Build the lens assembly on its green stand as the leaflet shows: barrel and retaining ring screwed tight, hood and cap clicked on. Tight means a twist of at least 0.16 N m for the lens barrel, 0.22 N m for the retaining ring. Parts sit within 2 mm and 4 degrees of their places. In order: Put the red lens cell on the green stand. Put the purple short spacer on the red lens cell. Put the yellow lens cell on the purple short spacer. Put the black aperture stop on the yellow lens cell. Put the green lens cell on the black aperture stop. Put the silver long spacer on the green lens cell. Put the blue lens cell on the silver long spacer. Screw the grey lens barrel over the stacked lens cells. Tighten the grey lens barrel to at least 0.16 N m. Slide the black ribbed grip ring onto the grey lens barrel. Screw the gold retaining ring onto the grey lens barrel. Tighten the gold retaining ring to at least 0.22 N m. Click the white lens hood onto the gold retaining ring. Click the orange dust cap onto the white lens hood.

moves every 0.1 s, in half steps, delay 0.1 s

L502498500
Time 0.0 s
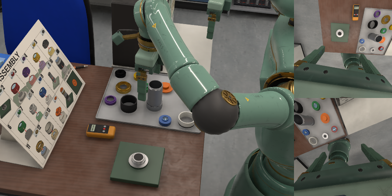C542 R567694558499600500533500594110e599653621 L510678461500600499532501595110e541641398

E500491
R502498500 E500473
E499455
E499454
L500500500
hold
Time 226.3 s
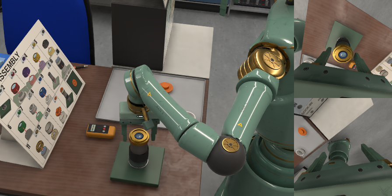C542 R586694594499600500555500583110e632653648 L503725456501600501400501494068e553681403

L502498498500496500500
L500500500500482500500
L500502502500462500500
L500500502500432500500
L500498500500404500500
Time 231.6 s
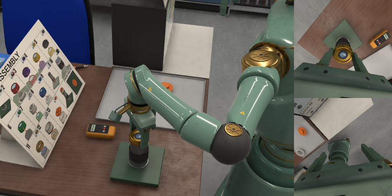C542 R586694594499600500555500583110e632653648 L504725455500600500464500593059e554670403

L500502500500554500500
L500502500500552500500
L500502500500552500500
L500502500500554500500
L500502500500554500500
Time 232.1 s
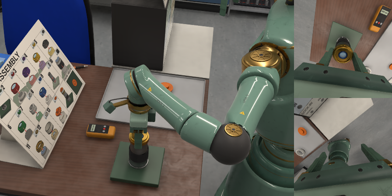C542 R586694594499600500555500583110e632653648 L504725455500600500518500598059e554671403

L500502500500554500500
L500502500500554500500
L500502498500554500500
L500502498500554500500
L500502498500552502500
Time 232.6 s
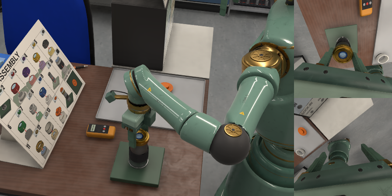C542 R586694594499600500555500583110e632653648 L504725455500600500563500578059e554671403

L500502498500552502500
L500502498498554500500
L500504498498554500500
L500502498500554500500
L500502498500552500500
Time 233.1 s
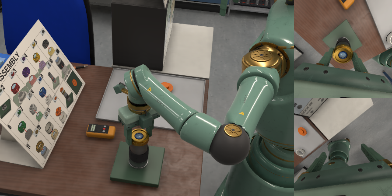C542 R586694594499600500555500583110e632653648 L504725455500600500590500543058e554671403

L498502498500552500500
L498502498500554500500
L498502498500554500500
L498502498500554502500
L498504498500554502500
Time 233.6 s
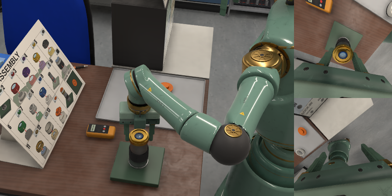C542 R586694594499600500555500583110e632653648 L504725455499600500599501489058e554671403

L498502498500552502500
L498502498500552500500
L498502498500554502500
L498502498500554502500
L498502498500554502500
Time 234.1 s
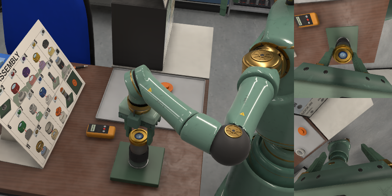C542 R586694594499600500555500583110e632653648 L503725455499600501585501447058e554671403

L497502497500554502500
L497502497500552502500
L497504497500552502500
L496502499500554502500
L496502499500554502500
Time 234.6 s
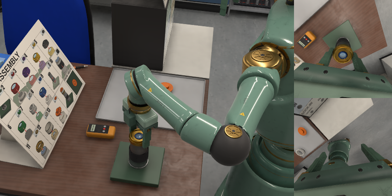C542 R586694594499600500555500583110e632653648 L503725455500600501549501413058e554672403

L496502499500552500500
L496502499500552500500
L496502499500554502500
L496502499500554502500
L496502499500554502500
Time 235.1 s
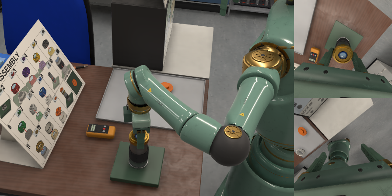C542 R586694594499600500555500583110e632653648 L503726455500600501496501400058e554672403

L496502499500552502500
L496502499500552500500
L496502499500554500500
L496502499500554502500
L496502501502554502500
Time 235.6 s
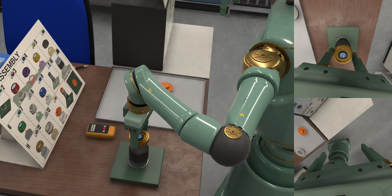C542 R586694594499600500555500583110e632653648 L503726455501600501453501412058e554672403

L498502502500552502500
L498502502500552500500
L498502502500554500500
L498502502500554500500
L498502502502554500500
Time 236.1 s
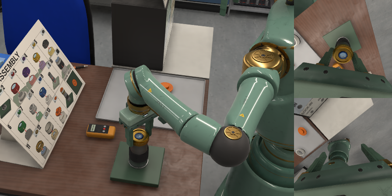C542 R586694594499600500555500583110e632653648 L503726455501600500417501445058e554672403

L498502502502552500500
L498502502500550500500
L498504500500544500500
L498502502500530500500
L498502502500518500500
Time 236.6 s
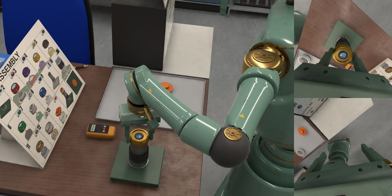C542 R586694594499600500555500583110e632653648 L503726455501600500401501488058e553676403

hold
hold
hold
L498500500500500500514
L498500502502498500510
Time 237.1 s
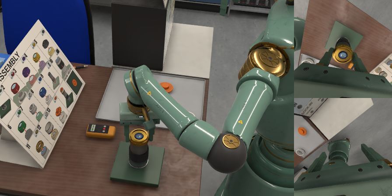C542 R586694594499600500555500583110e632653648 L503726455501600500400501491061e553678403

L500500502502484500500
L502498498500464502500
L502498498500434500500
L502500500500406500500
L502500500500394500500
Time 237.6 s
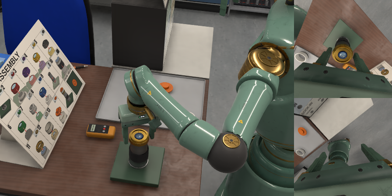C542 R586694594499600500555500583110e632653648 L503726456500600501416501446068e554677403

L502498500500392500500
L502498500500392500500
L500500498500394500500e498516500
L500500498500394500500
L500500500500392500500
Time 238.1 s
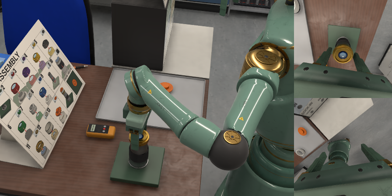C542 R586694594499600500555500583110e632653648 L503726455499600501502501400068e554677403

L502500500500392500500e498496500
L502498500500392500500
L500498500500392500500
L500500500500392500500
L500500500500392500500e498498502
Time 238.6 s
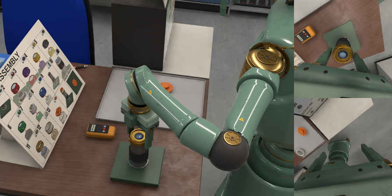C542 R586694594499600500555500583110e632653648 L503726455499600500587501450068e554675403

L502500500500392500500
L502498500500392500500
L502498498500394500500
L502500498502392500500e500496502
L500500500502392500500
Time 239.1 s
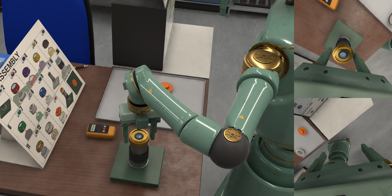C542 R586694594499600500555500583110e632653648 L504726455499600499592501539068e554673403

L500498502500394498500
L502498500500392498500e495496503
L500500500500392500500
L500498498500396500500
L500500498500404500500
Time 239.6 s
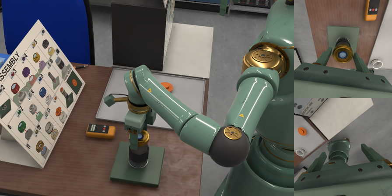C542 R586694594499600500555500583110e632653648 L504726455500600499515501599068e554672403

L500500500500418500500e500498500
L502498500500442500500
L502498500500466500500
L500500500500484500500
hold
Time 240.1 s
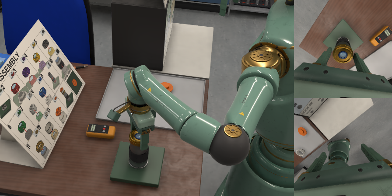C542 R586694594499600500555500583110e632653648 L504726456501600499458501591068e554671403

hold
L502498498
L502498498500502500495
hold
L500500500500500500495
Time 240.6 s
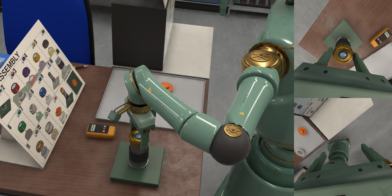C542 R586694594499600500555500583110e632653648 L504726455501600499458501591059e554671403

hold
L502500500500500500495
hold
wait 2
L502500500502504500500
L502500500502512500500
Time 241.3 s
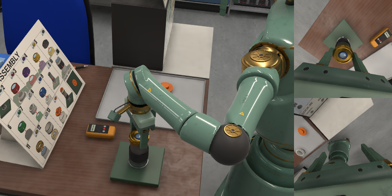C542 R586694594499600500555500583110e632653648 L504726455501600500460501592059e554671403

L502500500500522500500
L502502500500530500500
L502502500500534500500
L502502500500536500500
L502502500500538500500
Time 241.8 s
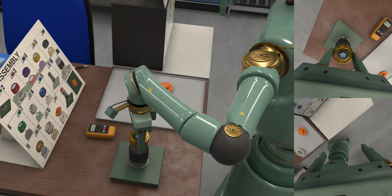C542 R586694594499600500555500583110e632653648 L504726455500600500489501599059e554671403

L502502498500538500500
L502502498500536500500
L502500498500536500500
L502502500500538500500
L502502500500538500500
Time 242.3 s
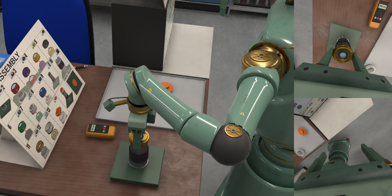C542 R586694594499600500555500583110e632653648 L504726455500600500521500598059e554671403

L500502498500536500500
L500500498500536500500
L500502498500538500500
L502502498500538500500
L500502498500536500500
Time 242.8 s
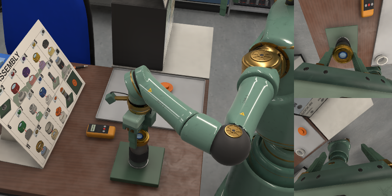C542 R586694594499600500555500583110e632653648 L504726455500600500553500585059e554671403

L500502498500536500500
L500502498498538500500
L500502498498536500500
L500502498500536500500
L500502498500536500500
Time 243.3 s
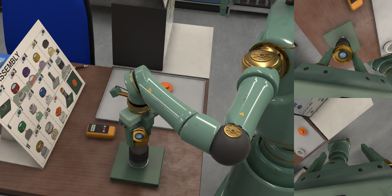C542 R586694594499600500555500583110e632653648 L504726455500600500579500562059e554671403

L500502498500536500500
L500502498500538500500
L500502498500538500500
L500502498500536500500
L500502498500536500500
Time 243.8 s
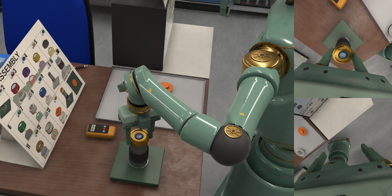C542 R586694594499600500555500583110e632653648 L504726455500600500596500528059e554672403

L500502498500538502500
L500502498500538502500
L500502498500536500500
L500502498500536500500
L500500498498538500500
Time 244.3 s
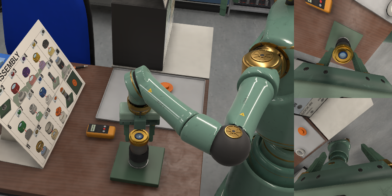C542 R586694594499600500555500583110e632653648 L504726455499600500600501497059e554672403

L500502498498538500500
L500502498500536500500
L500502498500536500500
L500502498500538500500
L500500498500532500500
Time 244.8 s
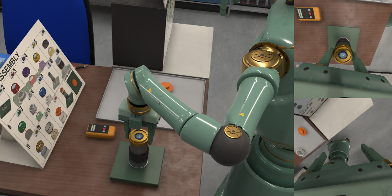C542 R586694594499600500555500583110e632653648 L503726455499600500593501462059e554672403

L500502498500522500500
L500502498500514500500
L500502498500512500500
L500502498500514500500
L500502498500514502500
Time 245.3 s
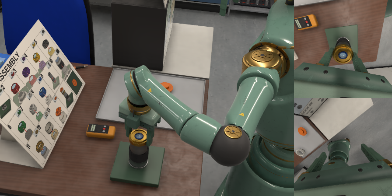C542 R586694594499600500555500583110e632653648 L503726455499600500585501447059e554672403

L500502498500512502500
L500500500500496500500
hold
L500500500500496500505
hold
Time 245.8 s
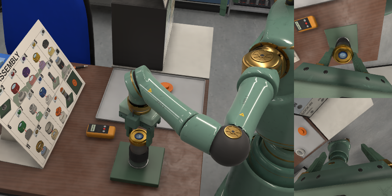C542 R586694594499600500555500583110e632653648 L503726455499600500585501447058e554672403

hold
L500498498500502500500
L500498498500504500500
L500498498500506500500
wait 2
L500498498500504500500
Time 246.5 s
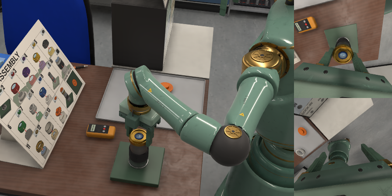C542 R586694594499600500555500583110e632653648 L503726455499600500584501445058e554672403

L500498498500506500500
hold
hold
L500500498500506500500
L500500498500508500500
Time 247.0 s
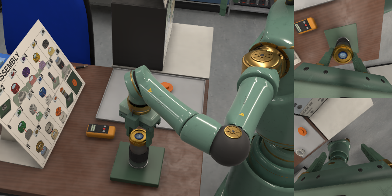C542 R586694594499600500555500583110e632653648 L503726455499600500582501442058e554672403

L500500498500506500500
hold
hold
L500500500500504500500
L500500500500508500500
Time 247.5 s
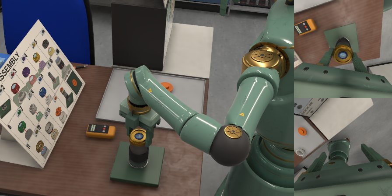C542 R586694594499600500555500583110e632653648 L503726455499600500580501440058e554672403

hold
hold
L500498498500504500500
L500498498500508500500
hold
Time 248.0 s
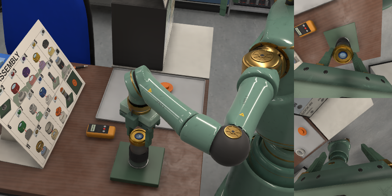C542 R586694594499600500555500583110e632653648 L503726455499600500577501436058e554672403

hold
L500498500500504500500
L500498500500508500500
hold
hold
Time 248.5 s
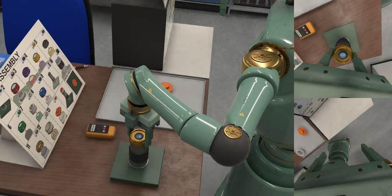C542 R586694594499600500555500583110e632653648 L503726455499600500575501434058e554672403

L500500498500504500500
L500500500500508500500
hold
hold
hold
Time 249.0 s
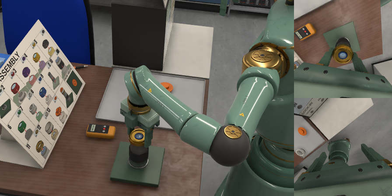C542 R586694594499600500555500583110e632653648 L503726455499600500573501432058e554672403

L500498498500504500500
L500498498500508500500
hold
hold
L500498500500504500500
L500498500500508500500
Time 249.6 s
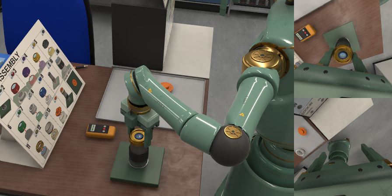C542 R586694594499600500555500583110e632653648 L503726455499600500570501429058e554672403

hold
hold
L500498498500508500500
L500498498500512500500
hold
